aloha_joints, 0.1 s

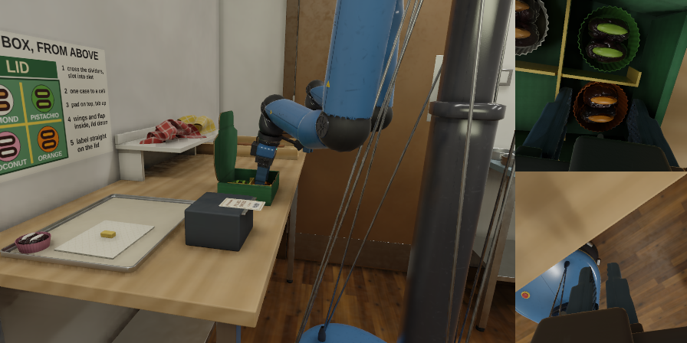R joints 47 -10 119 3 -104 -31, 295 -427 880, 8 -2 -100, -26 -97 0, 14. L joints -49 0 99 -4 -86 60, 359 -81 833, 19 -12 -97, 18 -97 15, 58. Torso joints 737. Base. Camera 41 814 1100, 34 -91 -24, -94 -35 3
[-0.853, 0.005, 1.722, -0.068, -1.509, 1.041, 0.62, 0.813, -0.177, 2.070, 0.048, -1.821, -0.536, 0.15, 0.737, 0.000, 0.000, 0.000]

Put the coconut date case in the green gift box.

[-0.853, 0.007, 1.752, -0.068, -1.540, 1.039, 0.62, 0.813, -0.178, 2.070, 0.048, -1.821, -0.537, 0.15, 0.737, 0.000, 0.000, 0.000]
